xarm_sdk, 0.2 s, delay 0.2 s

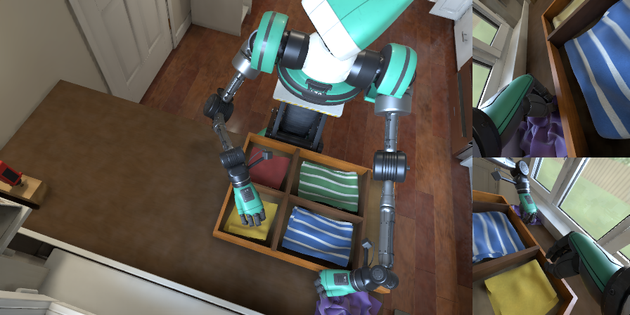R 575 -69 868, 11 29 -95, 79 55 26, 6, tips 15 37 124, 21 58 125, 4 57 125, -12 58 122, -28 60 109. L 687 201 755, 11 3 -99, -20 98 0, 0, tips 14 -39 125, 18 -50 125, 3 -48 126, -12 -47 122, -28 -49 109. Base. Camera 873 -117 1764, -47 -8 -88, -30 95 7
right.set_servo_cartesian([574.8, -69.3, 868.4, 164.7, -10.0, 127.6])
right.set_gripper_position(52)
right.move_thumb(15.3, 36.6, 124.0)
right.move_index(21.2, 57.5, 125.5)
right.move_middle(4.1, 57.4, 125.5)
right.move_ring(-12.4, 58.1, 121.7)
right.move_little(-27.6, 59.7, 109.0)
left.set_servo_cartesian([687.0, 200.9, 755.1, 179.8, 6.8, -168.2])
left.set_gripper_position(0)
left.move_thumb(14.1, -39.4, 125.5)
left.move_index(18.2, -50.3, 125.3)
left.move_middle(3.5, -48.4, 126.1)
left.move_ring(-12.2, -47.2, 121.6)
left.move_little(-27.7, -48.6, 109.5)
base.move(0.0, 0.0, 0.0)

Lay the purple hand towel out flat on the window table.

right.set_gripper_position(54)
right.move_thumb(15.3, 36.3, 124.1)
right.move_index(21.2, 57.7, 125.5)
right.move_middle(4.1, 57.3, 125.5)
right.move_ring(-12.5, 58.0, 121.7)
left.set_servo_cartesian([687.7, 184.2, 765.2, 180.2, 7.0, -168.2])
left.move_thumb(19.0, -72.5, 110.0)
left.move_index(19.6, -34.6, 118.6)
left.move_middle(4.8, -39.2, 121.1)
left.move_ring(-12.2, -47.1, 121.6)
left.move_little(-27.8, -48.5, 109.5)
base.move(0.2, 0.1, 0.0)
